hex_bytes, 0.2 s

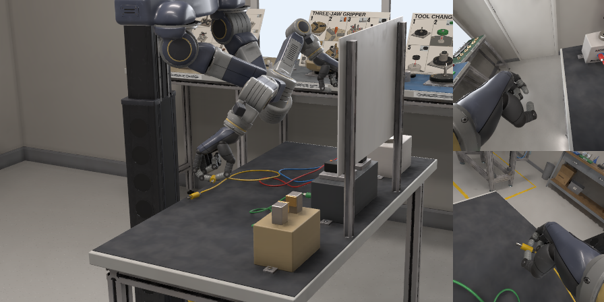R -48 584 1736, 3 96 -28, -99 7 15, 2, tips 18 34 106, 18 58 108, 6 45 63, -10 42 56, -22 41 51. L 336 517 2406, -1 97 -26, -100 0 3, 10, tips 17 -29 107, 18 -65 108, 6 -43 74, -10 -40 66, -21 -39 59. Base. Camera 1519, -1 28 96, 100 3 0

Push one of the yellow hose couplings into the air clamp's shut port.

94B79D8408C07DE65DFFF8008008008008008008008008007F580D7F4800800800804800800800800800E48800800800800800800800800800800800800800800800800800800
